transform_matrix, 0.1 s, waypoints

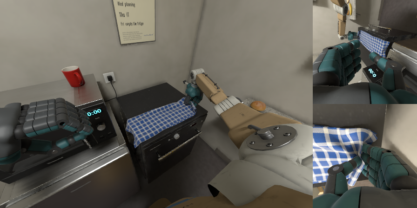R 549 -676 45, 8 -18 -98, -1 -98 18, 0, tips 0 -23 178, 43 -1 182, 14 -1 182, -14 -1 182, -43 -1 182. L 391 47 340, 8 -85 -52, -10 51 -86, 26, tips 0 27 180, 43 -24 183, 14 -24 183, -14 -24 183, -43 -24 183. Head -31 39. Camera 96 -48 604, 66 -40 -63, -52 -85 0
right matrix: 0.997 -0.008 0.082 0.549 0.007 -0.984 -0.179 -0.676 0.082 0.178 -0.981 0.045; gripper: 0.000; thumb: 0.000 -0.023 0.178; index: 0.043 -0.001 0.182; middle: 0.014 -0.001 0.182; ring: -0.014 -0.001 0.182; little: -0.043 -0.001 0.182
left matrix: -0.992 -0.095 0.081 0.391 -0.118 0.509 -0.853 0.047 0.040 -0.856 -0.516 0.340; gripper: 0.026; thumb: 0.000 0.027 0.180; index: 0.043 -0.024 0.183; middle: 0.014 -0.024 0.183; ring: -0.014 -0.024 0.183; little: -0.043 -0.024 0.183
head: -0.549 0.681

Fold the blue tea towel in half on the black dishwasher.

right matrix: 0.993 -0.017 0.114 0.550 0.011 -0.972 -0.235 -0.704 0.115 0.235 -0.965 0.042; thumb: 0.000 -0.010 0.173; index: 0.043 -0.005 0.179; middle: 0.014 -0.005 0.179; ring: -0.014 -0.005 0.179; little: -0.043 -0.005 0.179
left matrix: -0.992 -0.099 0.074 0.391 -0.115 0.508 -0.854 0.048 0.047 -0.856 -0.515 0.340; thumb: 0.000 0.028 0.180; middle: 0.014 -0.025 0.183; ring: -0.014 -0.025 0.183
head: -0.536 0.678
